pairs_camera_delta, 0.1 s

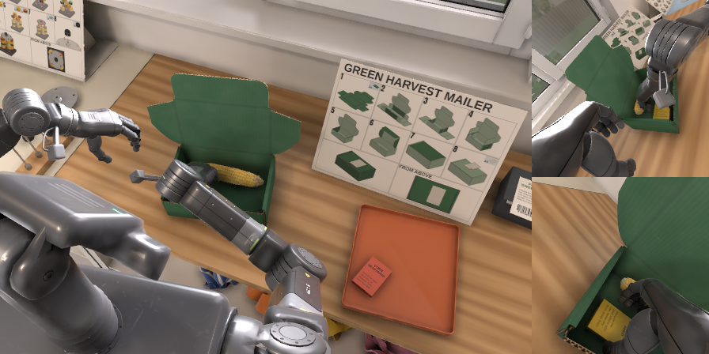R -173 43 1105, 2 60 80, 16 -79 59, 64, tips 15 7 125, 20 87 125, 4 86 125, -12 87 122, -27 90 109. L -330 -57 990, 11 52 85, -87 46 -18, 50, tips 15 -14 124, 21 -80 126, 4 -79 125, -13 -80 121, -28 -82 110. Base. Camera 1728, -3 -56 -83

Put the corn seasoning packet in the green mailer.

R: position x=+0 y=-27 z=-36 rotation rx=+5.3 ry=+0.6 rz=-0.6 grip=+1 thumb thumb_x=+0 thumb_y=-1 thumb_z=+0 index index_x=+0 index_y=+0 index_z=+0 middle middle_x=+0 middle_y=+0 middle_z=+0 ring ring_x=+0 ring_y=+0 ring_z=+0 little little_x=+0 little_y=-1 little_z=+0 | L: position x=+0 y=+0 z=+0 rotation rx=+0.1 ry=-0.1 rz=+0.0 grip=+1 thumb thumb_x=+0 thumb_y=+0 thumb_z=+0 middle middle_x=+0 middle_y=+0 middle_z=+0 little little_x=+0 little_y=+0 little_z=+0 | base forward=+0 left=+0 turn_left=+0.0
